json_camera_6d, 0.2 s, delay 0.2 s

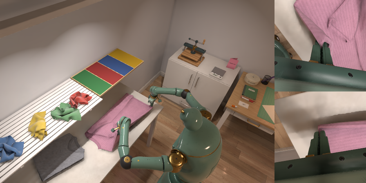R 147 137 1959, -8 71 70, -55 56 -62, 2. L -152 341 1595, -30 55 78, -28 -83 48, 3. Base. Camera 2302, 8 -71 -70
{"right": {"position": [0.147, 0.137, 1.959], "rotation": [0.830, 0.435, -0.349, -0.553, 0.556, -0.621], "gripper": 0.002}, "left": {"position": [-0.152, 0.341, 1.595], "rotation": [-0.912, 0.077, -0.403, -0.282, -0.829, 0.482], "gripper": 0.003}, "base": [0.000, 0.000, 0.000]}

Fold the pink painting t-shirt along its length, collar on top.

{"right": {"position": [0.146, 0.137, 1.960], "rotation": [0.831, 0.433, -0.349, -0.551, 0.557, -0.621], "gripper": 0.000}, "left": {"position": [-0.152, 0.341, 1.595], "rotation": [-0.912, 0.078, -0.403, -0.284, -0.829, 0.482], "gripper": 0.002}, "base": [0.030, 0.001, 0.000]}
